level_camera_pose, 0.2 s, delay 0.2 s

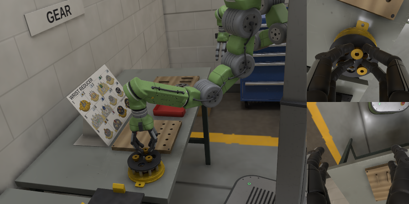R 362 616 1798, 0 100 0, -54 0 -84, 126, tips 18 -74 147, 18 74 147, -18 74 147, -18 -74 147. L -125 682 991, -1 100 0, 100 1 -1, 16, tips 18 17 147, 18 -15 147, -18 -15 147, -18 16 147. Base. Camera 761, -6 44 90, 99 14 0
R591654699500600500446500416126t500500500i500500500m500500500r500500500 L469670498499600500600501499016t500500500i500500500m500500500r500500500 B500500500

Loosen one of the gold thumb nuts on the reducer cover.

R590654699 L468671498500600500557500418015t500499500r500500499
